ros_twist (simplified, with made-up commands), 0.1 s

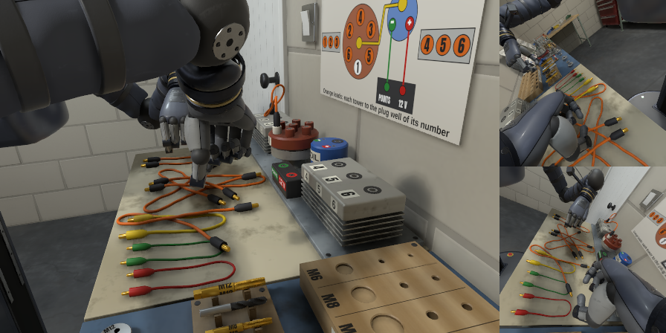R 390 -309 144, -16 6 -98, 34 94 0, 11, tips 17 28 106, 17 66 108, 6 43 74, -10 40 66, -21 39 59. L 340 -9 91, -11 3 -99, 17 99 1, 5, tips 18 -32 106, 18 -62 108, 7 -43 74, -10 -40 66, -21 -39 59. Base. Camera 372 -721 321, 18 91 -37, 98 -21 -6

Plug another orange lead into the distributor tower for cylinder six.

right_twist: {linear: {x: 0.000, y: 0.000, z: 0.000}, angular: {x: 0.00, y: 0.00, z: 0.00}}
right_gripper: {position: 0.012}
right_thumb: {thumb_x: 0.000, thumb_y: 0.000, thumb_z: 0.000}
right_index: {index_x: 0.000, index_y: 0.000, index_z: 0.000}
right_middle: {middle_x: 0.000, middle_y: 0.000, middle_z: 0.000}
right_ring: {ring_x: 0.000, ring_y: 0.000, ring_z: 0.000}
right_little: {little_x: 0.000, little_y: 0.000, little_z: 0.000}
left_twist: {linear: {x: -0.055, y: 0.002, z: -0.167}, angular: {x: 0.31, y: 0.56, z: -0.22}}
left_gripper: {position: 0.005}
left_thumb: {thumb_x: 0.000, thumb_y: 0.000, thumb_z: 0.000}
left_index: {index_x: 0.000, index_y: 0.000, index_z: 0.000}
left_middle: {middle_x: 0.000, middle_y: 0.000, middle_z: 0.000}
left_ring: {ring_x: 0.000, ring_y: 0.000, ring_z: 0.000}
left_little: {little_x: 0.000, little_y: 0.000, little_z: 0.000}
cmd_vel: {linear: {x: 0.000, y: 0.000}, angular: {z: 0.00}}
